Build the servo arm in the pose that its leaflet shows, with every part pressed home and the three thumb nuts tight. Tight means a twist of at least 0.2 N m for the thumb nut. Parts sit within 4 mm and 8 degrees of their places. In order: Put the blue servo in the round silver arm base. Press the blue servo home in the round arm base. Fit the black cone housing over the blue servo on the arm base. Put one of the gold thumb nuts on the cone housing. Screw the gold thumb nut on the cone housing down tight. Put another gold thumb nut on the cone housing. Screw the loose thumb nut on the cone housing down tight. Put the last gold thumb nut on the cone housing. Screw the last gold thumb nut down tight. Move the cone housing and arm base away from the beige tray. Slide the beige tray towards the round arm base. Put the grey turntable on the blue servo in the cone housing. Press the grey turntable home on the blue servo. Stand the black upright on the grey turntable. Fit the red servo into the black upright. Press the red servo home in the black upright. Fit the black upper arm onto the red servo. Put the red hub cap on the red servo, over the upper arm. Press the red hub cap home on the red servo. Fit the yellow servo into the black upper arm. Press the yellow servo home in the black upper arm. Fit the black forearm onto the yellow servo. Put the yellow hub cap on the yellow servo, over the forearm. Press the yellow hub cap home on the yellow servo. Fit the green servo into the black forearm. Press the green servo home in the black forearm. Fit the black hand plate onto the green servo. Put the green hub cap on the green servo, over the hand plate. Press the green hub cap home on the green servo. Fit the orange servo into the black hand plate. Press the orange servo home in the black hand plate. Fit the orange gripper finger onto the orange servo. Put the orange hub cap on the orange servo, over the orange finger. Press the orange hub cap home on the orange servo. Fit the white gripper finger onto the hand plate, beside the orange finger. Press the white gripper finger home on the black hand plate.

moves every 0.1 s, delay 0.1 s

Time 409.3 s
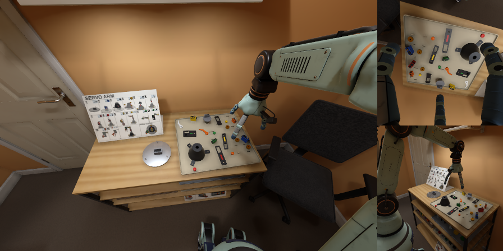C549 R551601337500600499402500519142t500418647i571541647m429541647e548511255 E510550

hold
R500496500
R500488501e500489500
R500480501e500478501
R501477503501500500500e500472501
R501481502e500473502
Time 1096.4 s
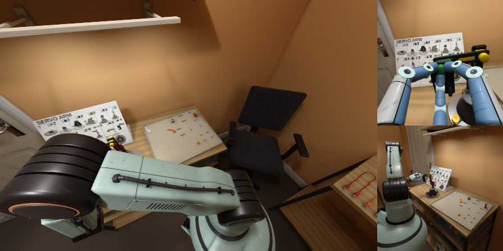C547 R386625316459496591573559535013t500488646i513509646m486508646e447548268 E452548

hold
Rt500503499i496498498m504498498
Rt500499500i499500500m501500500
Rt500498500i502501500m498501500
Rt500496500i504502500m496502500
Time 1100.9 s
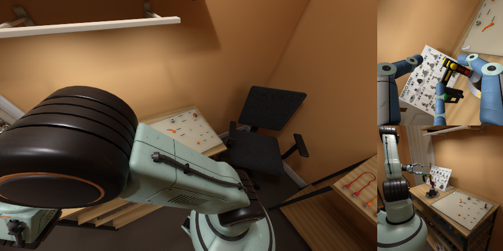C547 R405606316502526596510596474068t500458647i536521646m464521646e464528268 E452548

R505505504494511513500
R505505504495511513500
R504504504495511514500
R503504503495511513500
R503504502495511513500
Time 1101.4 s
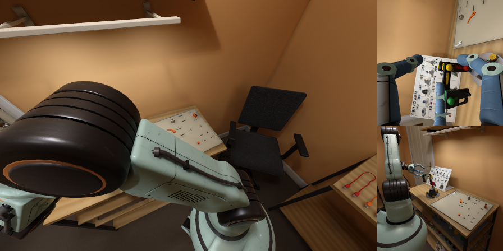C547 R408609318514538591479591465068t500458647i536521646m464521646e464528271 E452548

R503504502495511513500
R503504501496512513500
R503504501496512512500
R502504501496512512500
R501504501496512512500
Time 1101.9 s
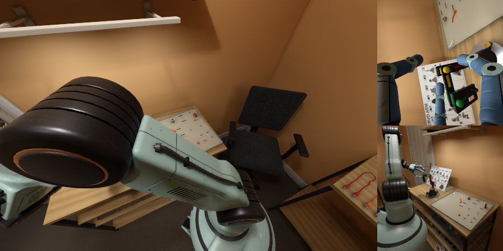C547 R410611319523549584450580467068t500458647i536521646m464521646e464527273 E452548

R501504500496512512500
R501504499496512512500
R500503499497512512500
R500503499497512512500
R499503499496512512500
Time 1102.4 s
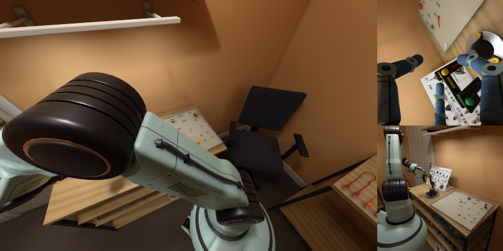C547 R411614318528560575427564477068t500458647i536521646m464521646e465527275 E452548

R499503499496513512500
R499502499497513511500
R498502498497513511500
R497502497497514511500
R497502498497514511500
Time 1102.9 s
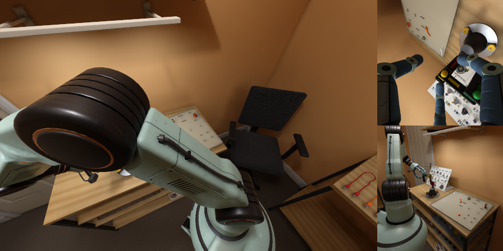C547 R410615317531571563411544494068t500458647i536521646m464521646e465527278 E452548

R497502498497514511500
R496500498497513510500
R496500497497513510500
R496500497497514510500
R495500498497514510500
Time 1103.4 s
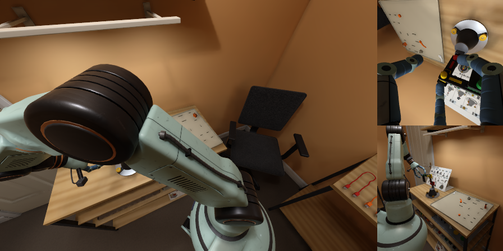C547 R408616315531580551405526517068t500458647i536521646m464521646e466527280 E452548

R494500497497515510500
R494499497497515510500
R493498497497515510500
R493498497497514509500
R493498497497514509500
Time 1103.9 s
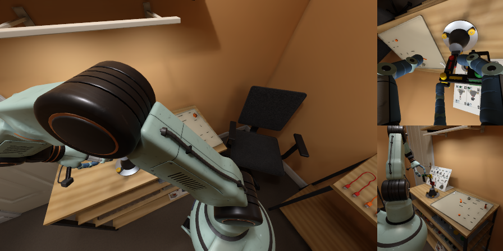C547 R404616313528588538410510543068t500458647i536521646m464521646e466527282 E452548

R493498498497515509500
R492497498496515509500
R491496497496515509500
R491495497496515509500
R491495497496515508500
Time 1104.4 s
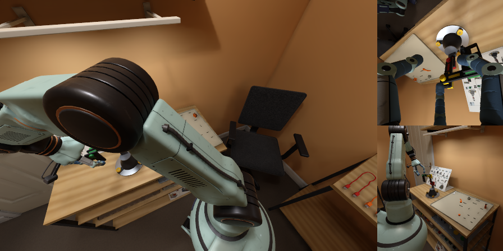C547 R400614311522594525425499567068t500458647i536521646m464521646e467526284 E452548

R491495498496515508500
R491495498496516508500
R490494498496515508500
R490494498496515507500
R490494500496515507500
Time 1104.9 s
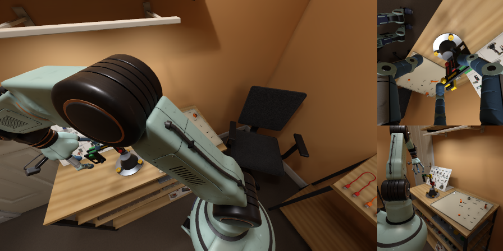C547 R394611309513598513448495585068t500458647i536521646m464521646e468526286 E452548

R488495506496513506500
R487498513496510505500
R485503523498507503500
R485507530499504502500
R487510528
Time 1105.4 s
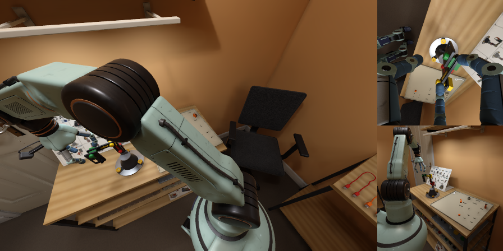C547 R387611316507600506467497594068t500458647i536521646m464521646e465529290 E452548

R491511522
R495510514
R498507506
hold
hold
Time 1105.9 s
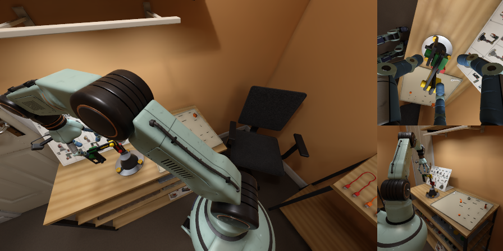C547 R383616325506600505467497594068t500458647i536521646m464521646e461535295 E452548

R500500500
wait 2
R500502499
R499505498500501499500
R499509498
R500512498500500499500
R501514499500500499500
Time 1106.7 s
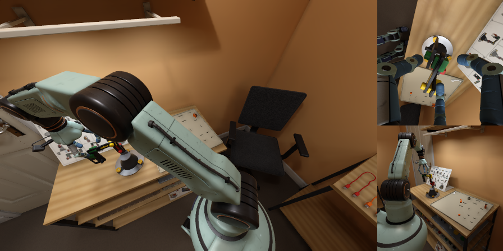C547 R383618324507600505468497595068t500458647i536521646m464521646e460536295 E452548

R501513500
R500510501
R500507501
hold
R500501500
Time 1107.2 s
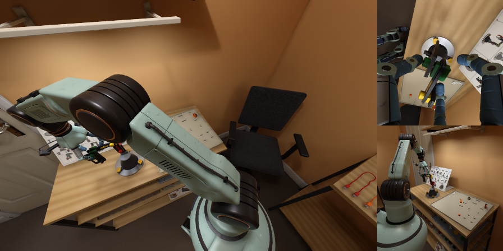C547 R383624324508600505468497595068t500458647i536521646m464521646e458538296 E452548

hold
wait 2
R500500502
R499500503
R499500503499500499500
R498499504498500499500
